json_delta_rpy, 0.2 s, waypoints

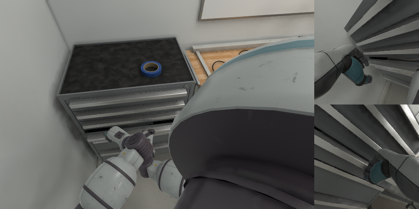R 419 -436 621, 27 -48 -84, 47 -69 55, 0, tips 20 53 152, 28 64 155, 6 59 152. L 478 -261 772, 31 4 -95, -95 -5 -31, 38, tips 22 -29 153, 30 -87 154, 6 -87 154. Camera 74 -62 1543, 38 -52 -77, -80 -60 0

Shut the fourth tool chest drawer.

{"right": {"position": {"x": 10.7, "y": -10.7, "z": 0.0}, "rotation": {"roll": 0.1, "pitch": 0.0, "yaw": 0.3}, "thumb": {"thumb_x": 5.0, "thumb_y": 27.0, "thumb_z": -12.0}, "index": {"index_x": 1.0, "index_y": -20.0, "index_z": -9.0}, "middle": {"middle_x": 0.0, "middle_y": -5.0, "middle_z": -3.0}}, "left": {"position": {"x": -0.2, "y": -0.2, "z": -0.4}, "thumb": {"thumb_x": 0.1, "thumb_y": 0.0, "thumb_z": 0.0}, "index": {"index_x": 0.0, "index_y": -0.4, "index_z": -0.1}, "middle": {"middle_x": 0.0, "middle_y": -0.1, "middle_z": 0.1}}}
